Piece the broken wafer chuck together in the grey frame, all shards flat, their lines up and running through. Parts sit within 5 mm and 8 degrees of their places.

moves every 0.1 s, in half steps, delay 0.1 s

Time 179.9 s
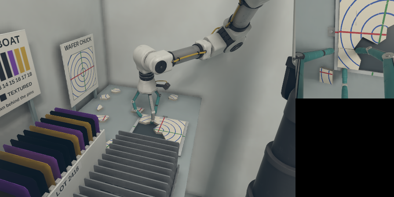C528 R502627450506599514431514429064t500461700i533519700m466519700e584541467

R504498501
hold
hold
hold
R495484497500506502500
R485470494500514502500
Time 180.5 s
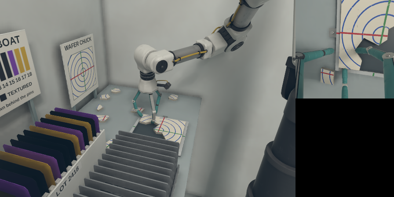C528 R503626451506599514431514429065t500461700i534519700m466520700e585541467

R452464494499536506500e470530475
R416466493498560511500
R386476494494578513500
R368484497494586513500
R362492500494590511500
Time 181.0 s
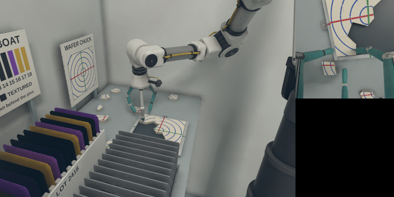C528 R494622450505599512417511445065t500461700i534519700m466519700e578547462

R362496500494592511500
R362496500494592511500
R366496499493590509500
R378500499493582509500
R399504500493570507500
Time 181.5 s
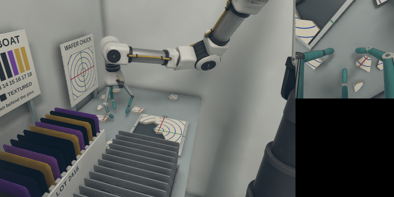C528 R467621450503600505400503504064t500461700i534519700m466519700e554555447

R431510499495550507500
R462514500499534504500
R484512499
hold
hold
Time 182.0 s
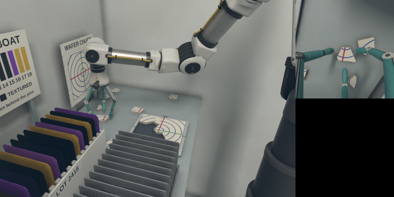C528 R450623450501600500410501543064t500461700i534519700m466519700e540555438

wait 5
R504496499
hold
hold
R502496500
hold
hold
R502500498t500505500i495498500m504497500
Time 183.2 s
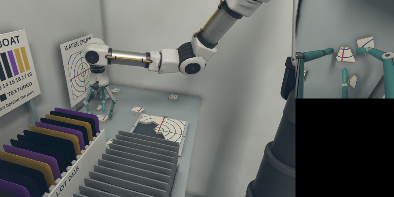C528 R449624450500600500410500544064t500461700i534519700m466519700e540555438

R502504498
R502512498t500505500i495497500m505498500
R502518498t500504499i495497499m505498499
R502520498t500509498i490494497m511494497
R502518498498500502500t500500501i501500500m500499500
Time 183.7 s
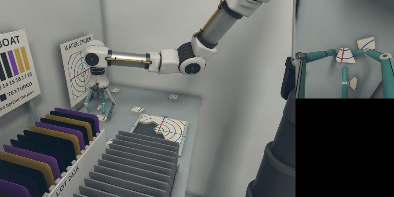C528 R449626450501600500410500544049t500469699i526515699m473516699e540555438

R502514498t500497501i504502501m497502501
hold
R504504497
hold
hold
